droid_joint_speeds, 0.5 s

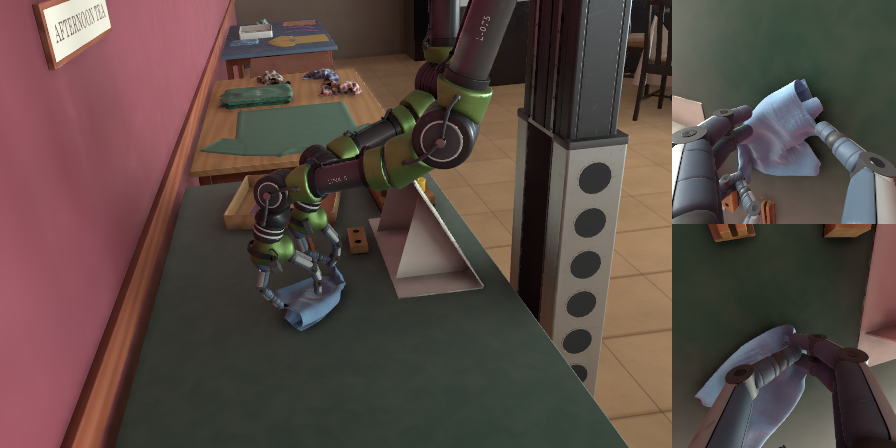R joints -21 -7 82 -13 -53 -151, 388 -108 50, -25 0 -97, -97 3 25, 0, tips 0 10 139, 12 15 144, -12 14 144. L joints -25 11 64 -9 -58 -152, 457 39 63, -36 0 -93, 93 -1 -36, 70, tips 0 44 145, 12 -42 146, -12 -42 147. Torso joints 840. Base. Camera 455 1166 743, -7 -90 -42, -99 11 -7

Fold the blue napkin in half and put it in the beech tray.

[0.00, 0.00, 0.00, 0.00, 0.00, 0.00, 1.00, 0.000, 0.000, 0.000, 0.000, 0.000, 0.000, 0.000, 0.000, 0.000, -0.13, -0.08, 0.00, -0.20, 0.20, 0.24, 0.45, 0.000, 0.000, 0.000, 0.000, 0.000, 0.000, 0.000, 0.000, 0.000, 0.000, 0.000, 0.000, 0.000]
